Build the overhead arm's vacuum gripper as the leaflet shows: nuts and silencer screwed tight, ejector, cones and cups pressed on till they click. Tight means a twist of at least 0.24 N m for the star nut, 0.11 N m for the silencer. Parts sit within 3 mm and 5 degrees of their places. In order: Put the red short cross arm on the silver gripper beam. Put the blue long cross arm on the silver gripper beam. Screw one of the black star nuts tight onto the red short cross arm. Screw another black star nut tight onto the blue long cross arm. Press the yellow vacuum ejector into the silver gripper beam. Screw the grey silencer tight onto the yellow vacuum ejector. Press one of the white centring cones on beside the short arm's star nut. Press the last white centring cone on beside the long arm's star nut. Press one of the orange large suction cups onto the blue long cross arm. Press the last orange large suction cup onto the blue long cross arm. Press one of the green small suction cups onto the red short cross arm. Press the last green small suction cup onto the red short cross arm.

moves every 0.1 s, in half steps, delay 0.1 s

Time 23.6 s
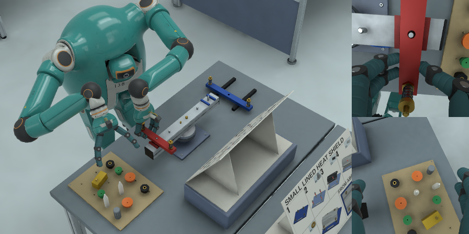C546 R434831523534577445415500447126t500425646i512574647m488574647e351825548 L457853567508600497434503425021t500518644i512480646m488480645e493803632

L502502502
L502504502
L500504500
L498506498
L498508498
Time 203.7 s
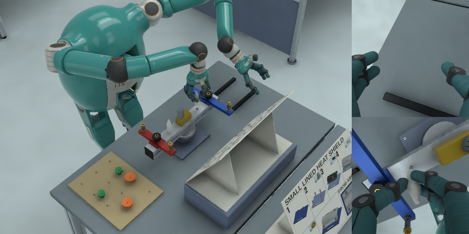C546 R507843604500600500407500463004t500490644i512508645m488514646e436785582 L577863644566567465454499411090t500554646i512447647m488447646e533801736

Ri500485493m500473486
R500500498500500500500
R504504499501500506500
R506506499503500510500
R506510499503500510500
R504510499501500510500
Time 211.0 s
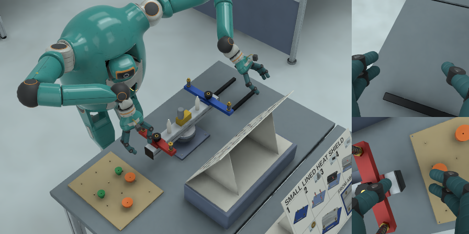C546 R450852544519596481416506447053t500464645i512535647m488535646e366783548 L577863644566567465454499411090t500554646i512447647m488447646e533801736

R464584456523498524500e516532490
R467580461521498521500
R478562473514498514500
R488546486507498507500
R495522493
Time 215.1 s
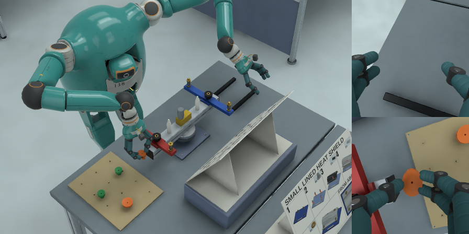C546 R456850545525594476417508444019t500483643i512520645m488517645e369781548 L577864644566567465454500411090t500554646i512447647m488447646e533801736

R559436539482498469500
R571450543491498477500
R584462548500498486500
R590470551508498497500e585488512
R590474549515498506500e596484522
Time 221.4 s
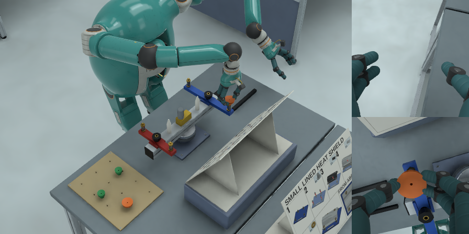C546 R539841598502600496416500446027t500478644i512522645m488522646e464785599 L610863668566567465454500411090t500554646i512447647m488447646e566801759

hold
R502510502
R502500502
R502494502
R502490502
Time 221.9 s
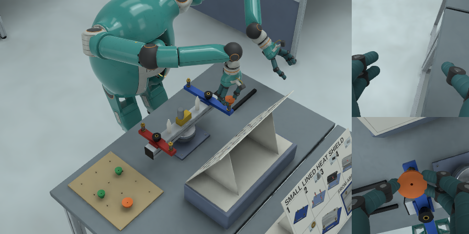C546 R539840598501600497416499446029t500478644i512523645m488524646e465785600 L610864668566567465454500411090t500554646i512447647m488447646e566801759

R502488502
hold
hold
Rt500535481i500470488m500468486
Rt500528487i500477492m500475490
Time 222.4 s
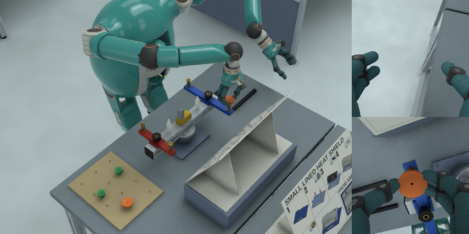C546 R540840598500600497416499446030t500477644i512524646m488525647e465785600 L610863668566567465454499411090t500554646i512447647m488447646e566800759

Rt500510497i500492498m500491498
Rt500499500i500501500m500501500
Rt500498500i500502500m500502500
Rt500498499i500502499m500502499
Rt500497499i500502499m500502499
Rt500494500i500505500m500504499
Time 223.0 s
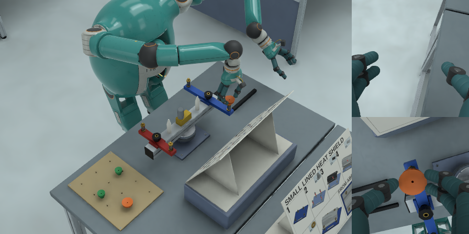C546 R540838599502600497416499446037t500474644i512528646m488529647e464784600 L610863668566567465454499411090t500554646i512447647m488447646e566800759

R500506500t500494501i500506500
Rt500495501i500505501
Rt500497501i500501501m500501500
Rm500499500
Rm500499500
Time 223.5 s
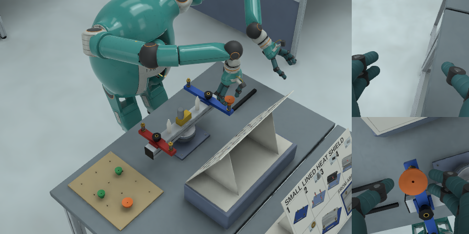C546 R540839599501600497416499445048t500467645i512532647m488532647e465784600 L610863668566567465454499411090t500554646i512447647m488447646e566801759

Ri500499500
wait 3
R500480500t500497500i500503500m500503500
R496464497498500498500
R479464481494498489500
R457476461489494478500i500501500
R443486449486492472500
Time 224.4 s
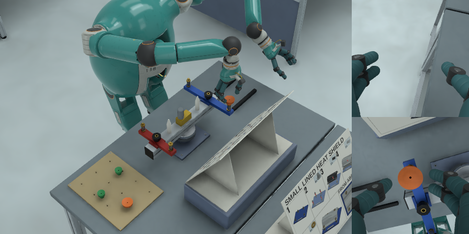C546 R537833596507600493417502444053t500465645i512535647m488534647e455778593 L610863668566567465454499411090t500554646i512447647m488447646e566801759

R437496446484492471500
R435502446480494473500
R437504446477494475500
R439504449475494476500
R437504446473494478500e402494476
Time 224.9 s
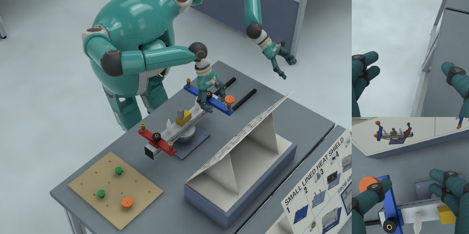C546 R520832580534591476423512437053t500464645i512535647m488535647e425776577 L610863668566567465454499411090t500554646i512447647m488447646e566801759

R437504446473494480500
R437504446470496482500
R432506440471496488500
R427504433475496494500
R425504431477498503500e421506503
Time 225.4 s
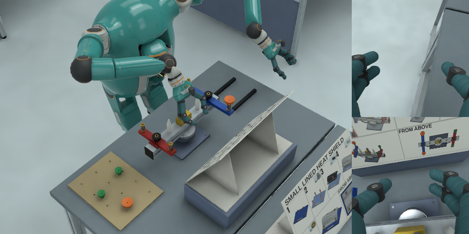C546 R502833564549575456428506431053t500464645i512535647m488535647e399778574 L610863668566567465454499411090t500554646i512447647m488447646e566801759

R425504429482500510500e432500508
R427502429486500514500
R425504429489500519500
R427508429495500523500
R429514431499498524500
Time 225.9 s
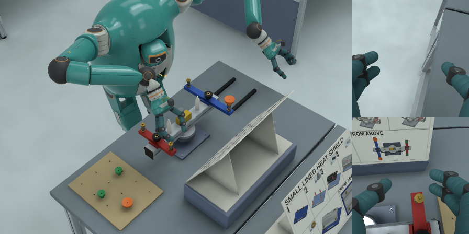C546 R481834544541573446429488430053t500464645i512535647m488535647e383779576 L610863668566567465454499411090t500554646i512447647m488447646e566801759

R436530436508498525500
R444546441518498527500
R445556444522496527500e509504495
R446558442525496526500
R444558441527496522500
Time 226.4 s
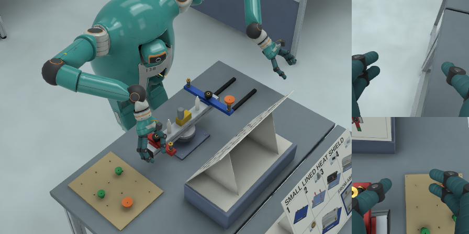C546 R464846527522588458436481426053t500464645i512535647m488535647e382781575 L610864668566567465454499411090t500554646i512447647m488447646e566801759

R442560441529494520500
R442562441530492518500
R444562441530492518500
R447558444528494518500
R453552449524494516500
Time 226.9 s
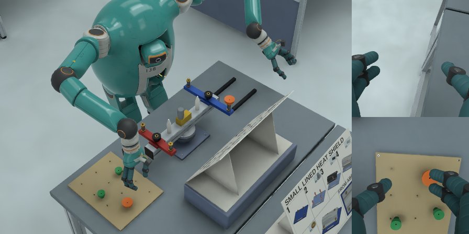C546 R448862512506599486443492418053t500464645i512535647m488535647e393791570 L610863668566567465454499411090t500554646i512447647m488447646e566801759

R463546460519496511500
R475538476511498506500
R488522488
R495508495500500502500
hold
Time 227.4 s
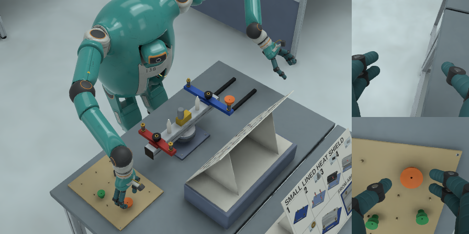C546 R440872505500600499446499416053t500464645i512535647m488535647e403800568 L610863668566567465454499411090t500554646i512447647m488447646e566801759

hold
hold
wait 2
R500500498
hold
hold
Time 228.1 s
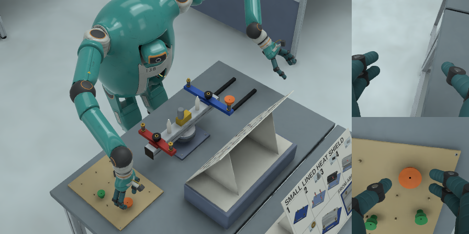C546 R440872504499600499445499416053t500464645i512535647m488535647e403800568 L610863668566567465454499411090t500554646i512447647m488447646e566801759

hold
R495510505502500500500t500501500i500499500m500499500
R490520511502502498500t500507499i500495499m500495499
R493524509t500502500i500497500m500497500
R497522504t500508499i500494499m500494499
R500522502t500499500i500500501m500500501
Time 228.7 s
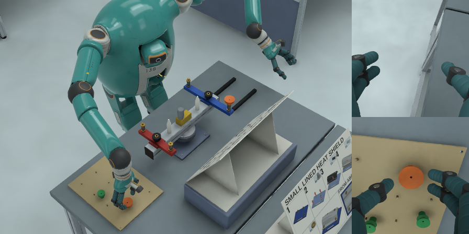C546 R439876506500600500445500417046t500468645i512532646m488532646e401801568 L610863668566567465454499411090t500554646i512447647m488447646e566801759

R500520500i500501500
R500512500
Rt500498501m500501500
hold
Rt500504500i500496500m500495499
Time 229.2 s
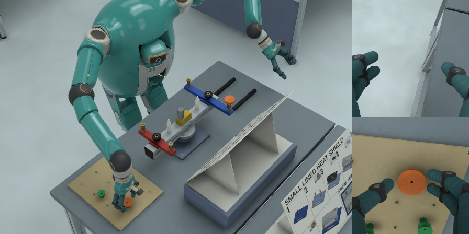C546 R439880506500600500445500417048t500467646i512532646m488532647e401803568 L610863668566567465454499411090t500554646i512447647m488447646e566801759

Rt500505500i500495500m500495500
Rt500505500m500495500
Rt500505500i500495500m500495500
Rt500505500i500495500m500495500
Rt500501500m500499500
Rt500501500i500499500m500499500
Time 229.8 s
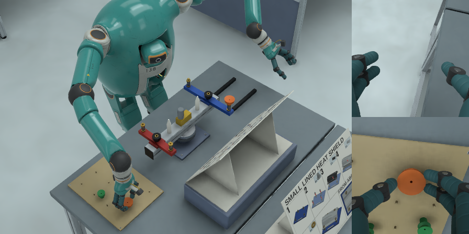C546 R439880506500600500445500417036t500473646i512526647m488526647e401803568 L610863668566567465454499411090t500554646i512447647m488447646e566801759

Rt500516495i500489497m500488497
Rt500530487i500478493m500477492
Rt500539479i500470488m500469487
Rt500536480i500471488
Rt500535481i500470487m500468486
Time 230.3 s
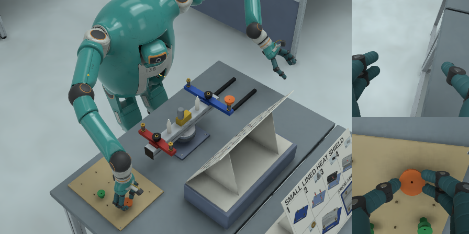C546 R439880506500600500445500417025t500481643i512522646m488523646e401803568 L610863668566567465454499411090t500554646i512447647m488447646e566801759

Rt500532483
Rt500529485
hold
R500496500
R502480502
R503460507498498500500
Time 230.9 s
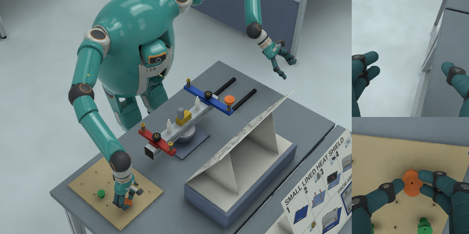C546 R439879506500600500445500417019t500483642i512518645m488521645e401802568 L610863668566567465454499411090t500554646i512447647m488447646e566801759

R512448526492496497500
R521444550486492496500
R527442567481488493500e430436522
R533442578477488493500
R536440584477486491500
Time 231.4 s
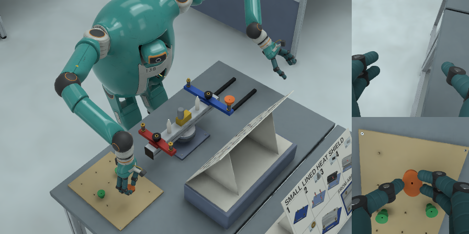C546 R444864518504599487451491414019t500483642i512518645m488521645e385787573 L610863668566567465454499411090t500554646i512447647m488447646e566801759

R536440584477486491500
R536442584477486491500
R536442584479486489500
R536442584481486489500
R536444584481484489500
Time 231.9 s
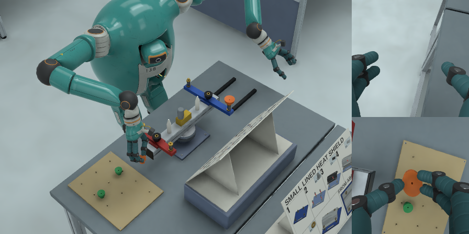C546 R454848540517593467460475412019t500483642i512517645m488521645e373781579 L610863668566567465454499411090t500554646i512447647m488447646e566801759

R538448586483484490500i500477490m500471487
R538454586489484490500e503478508
R540458589493484493500
R541462591497484493500
R541472591501482496500
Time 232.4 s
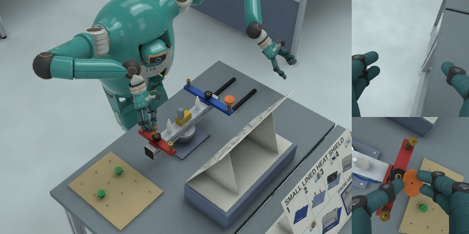C546 R466834564531586459471467410018t500483642i512516645m488521645e375775580 L610863668566567465454499411090t500554646i512447647m488447646e566801759

R543478593504482499500
R543488595509482505500
R545496595517482510500e574468492
R547498594518482515500e585466498
R547498594518482517500e587472498
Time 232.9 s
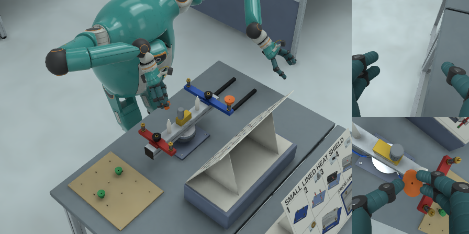C546 R478830591533590472488474404018t500483642i512516645m488521645e393768579 L610863668566567465454500411090t500554646i512447647m488447646e566801759

R547500596520482517500t500528486m500470486e594480504
R547500596518482519500e600480510
R547500594515482522500e606480519
R547500594515482524500
R547498594514484526500
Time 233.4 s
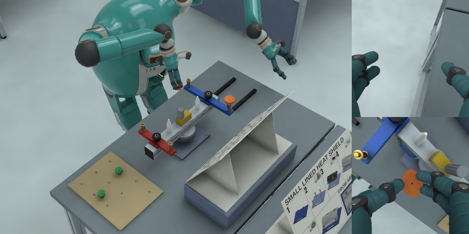C546 R490830618518598491508489401018t500483643i512516645m488521645e422763583 L610863668566567465454500411090t500554646i512447647m488447646e566800759

R542504587512484526500
R531508565509488520500
R519512539505494511500
R510510518503496505500
hold
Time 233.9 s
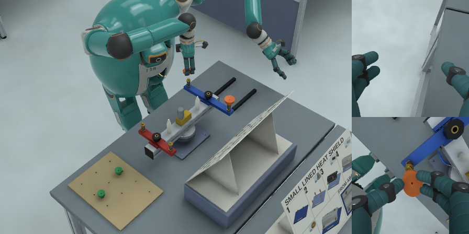C546 R499832636500600500520500402018t500483643i512516645m488521645e441765590 L610863668566567465454499411090t500554646i512447647m488447646e566801759

hold
hold
R500508500498500500500
R502518500496500501500
R502520500e511500508
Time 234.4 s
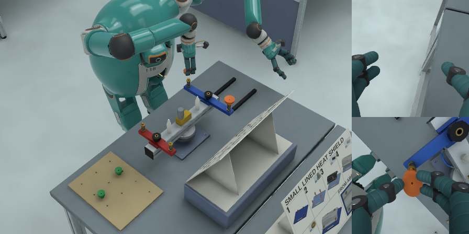C546 R499833636500600500520500402018t500482643i512516645m488520645e442765590 L610863668566567465454499411090t500554646i512447647m488447646e566801759

R502516500498500502500
R500512500
R500514500i500476488m500471486
R500512500
R500512500
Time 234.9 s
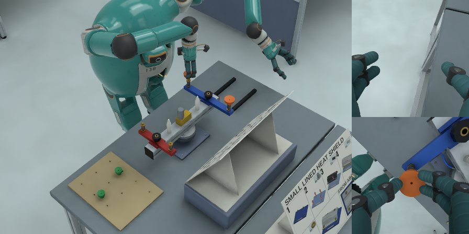C546 R499838636499600498520498402022t500480644i512519645m488521645e443766591 L610863668566567465454499411090t500554646i512447647m488447646e566801759

R498514500
R498514500t500533482m500471486
hold
hold
hold
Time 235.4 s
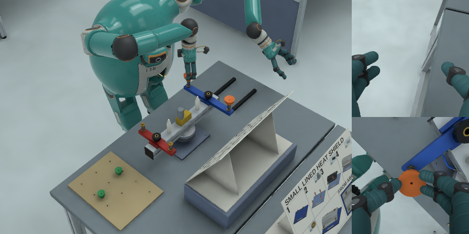C546 R499839636499600498520498402025t500479645i512520645m488522645e443767590 L610863668566567465454499411090t500554646i512447647m488447646e566801759

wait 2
R500508500
R500514500
R498520500
R498524500
R498530500t500535480m500470488
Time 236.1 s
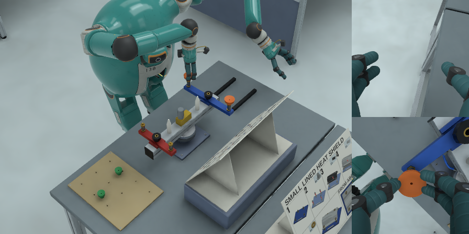C546 R499840636499600498520498402027t500478644i512522645m488523646e444767590 L610863668566567465454499411090t500554646i512447647m488447646e566801759

hold
hold
hold
R500506500
R500498500
R500492500
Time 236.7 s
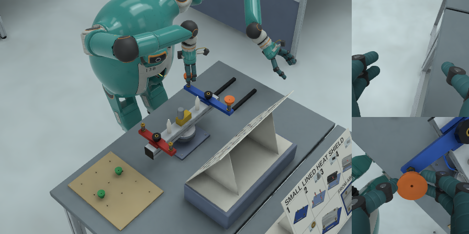C546 R499841636499600498520498402028t500477644i512522645m488524646e444768590 L610864668566567465454500411090t500554646i512447647m488447646e566801759

R500488502
hold
hold
hold
hold
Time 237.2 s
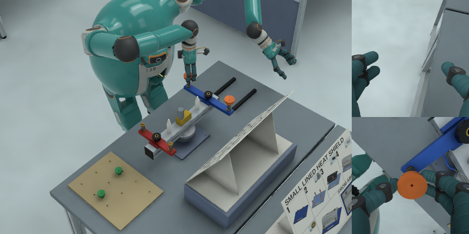C546 R499841636498600497521498402029t500477645i512523646m488525646e444768590 L610863668566567465454499411090t500554646i512447647m488447646e566800759

R500490500t500529487i500478492m500476492
Rt500510497i500492498m500491498
Rt500499500i500501500m500501500
Rt500498500i500502500m500502500
Rt500498499i500503499m500503499
Rt500497499i500503499m500503499
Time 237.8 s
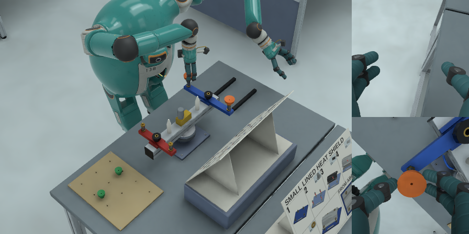C546 R499840636499600498520498402037t500473645i512526646m488528647e444767590 L610863668566567465454499411090t500554646i512447647m488447646e566800759

Rt500494500i500506500m500505500
Rt500494500i500506500m500505500
Rt500496501i500504501m500502501
hold
hold
hold
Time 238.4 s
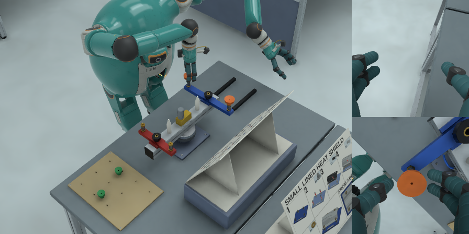C546 R499840636499600498520498402048t500467646i512532647m488532647e444767590 L610863668566567465454499411090t500554646i512447647m488447646e566801759

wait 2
R500480500t500503500i500497500m500497500
R497462495500504500500t500506499i500495499m500495499
R479460475500514500500t500502500i500497500m500497500e463476493
R461468450500526500500t500507498i500495499m500494498e436478479
R451482434500534498500t500499500i500500501m500501500
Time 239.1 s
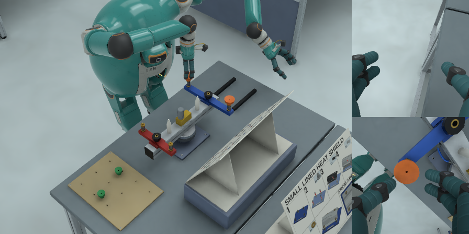C546 R495832630499600498510498400039t500471645i512528646m488528647e436763588 L610864668566567465454499411090t500554646i512447647m488447646e566801759

R447494432500536498500m500501500
R447504432500536500500t500497501
R447504432498536502500i500501500
R447506432498536502500e426504483
R447504430500536500500e423506487
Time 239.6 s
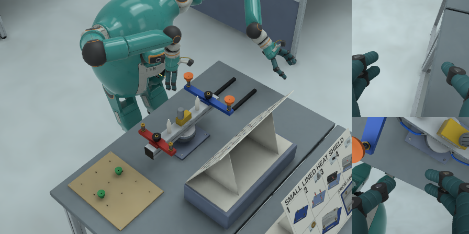C546 R480832611499600498475498403041t500470645i512529647m488528647e414764580 L610863668566567465454499411090t500554646i512447647m488447646e566801759

R447504430500536500500e423510489
R447504432498536500500e428516492
R447502432498534500500e428512498
R447504432500536500500
R447506430500536500500
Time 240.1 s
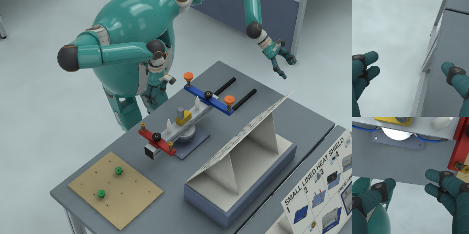C546 R465833592499600499443499418041t500470645i512529647m488529647e393768578 L610863668566567465454499411090t500554646i512447647m488447646e566801759

R447506430500536500500
R449504432500536500500
R447504432498536500500
R447506432498536502500
R449512432500536502500
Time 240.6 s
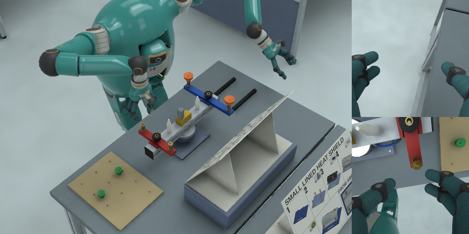C546 R450835573499600499419499442041t500470645i512529647m488529647e377774580 L610863668566567465454499411090t500554646i512447647m488447646e566801759

R451534434500532500500
R454558439498530500500e469518508
R456572443498530500500e477516505
R461578448498528500500
R461582450500526500500
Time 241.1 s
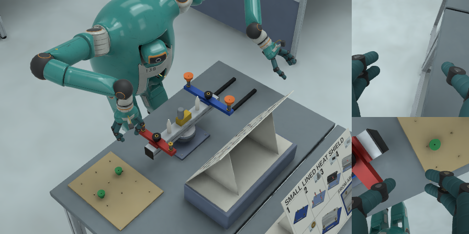C546 R438851556499600499405499468041t500470645i512529647m488529647e369779581 L610863668566567465454499411090t500554646i512447647m488447646e566801759

R461582450500526500500
R462578452498524500500
R468572459498522498500
R478558471498516498500
R486540482500508500500
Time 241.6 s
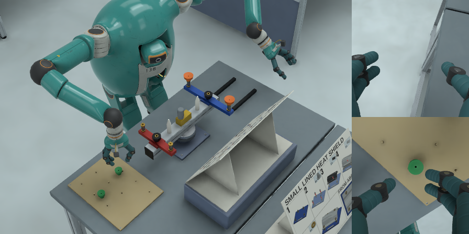C546 R429871544500600499401499489041t500470645i512529647m488529647e369785579 L610863668566567465454499411090t500554646i512447647m488447646e566801759

R495520493500504500500
hold
R500500500
R500500500
R500502500t500503500i500497500m500497500
R500514502t500505499i500496499m500496499
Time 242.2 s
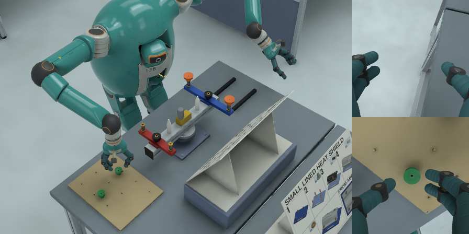C546 R428874543500600499400499491041t500470645i512529647m488529647e369786579 L610863668566567465454499411090t500554646i512447647m488447646e566801759

R500528502t500503500i500497500m500497500
R500530502t500506499i500495499m500495499
R500524500t500499500i500500501m500501500
R500514500t500499500m500501500
Rt500498501
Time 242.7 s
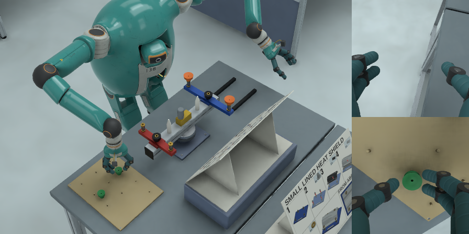C546 R428880544499600500400499491032t500475645i512525647m488524646e371788578 L610863668566567465454499411090t500554646i512447647m488447646e566801759

hold
Rt500503500i500495499m500497500
Rt500505500i500494499
Rt500505500i500494500m500496501
Rt500505500i500495500m500496501
Rt500505500i500495500m500496500
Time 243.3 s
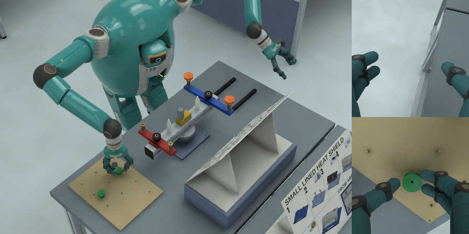C546 R428880544499600499400499491026t500478645i512521647m488523647e371788578 L610863668566567465454499411090t500554646i512447647m488447646e566801759

Rt500505500i500494500m500495500
Rt500503499i500497499m500497499
Rt500510496i500492497m500492497
Rt500517492i500487494m500487495
Rt500519491i500486494m500486494
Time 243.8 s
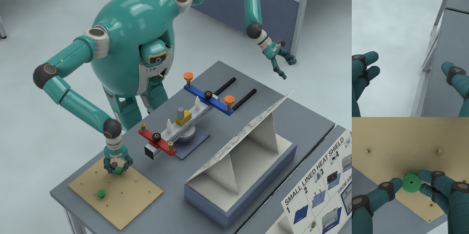C546 R428880544499600499400499491020t500481645i512517646m488520646e371788578 L610863668566567465454499411090t500554646i512447647m488447646e566801759

Rt500519492i500486495m500485495
Rt500517493
hold
hold
hold
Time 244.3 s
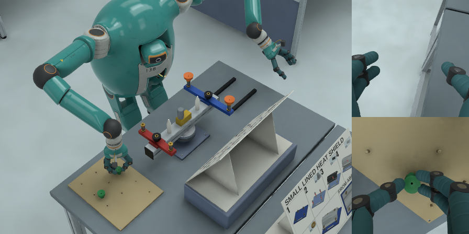C546 R428880544499600499400499491015t500484644i512515646m488517646e371788578 L610863668566567465454499411090t500554646i512447647m488447646e566801759

R502478500
R508458501498500498500e493482507
R526446502489504494500
R546440505479508491500
R561438509471508488500
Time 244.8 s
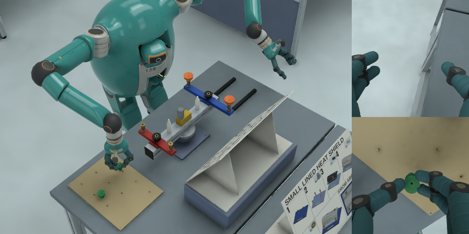C546 R432871544503600493400502493013t500485644i512514645m488517645e369784580 L610863668566567465454499411090t500554646i512447647m488447646e566801759

R572438508470510486500
R577436509474510484500
R582432508480510483500
R582432506494512489500
R582432506509510495500e565470485
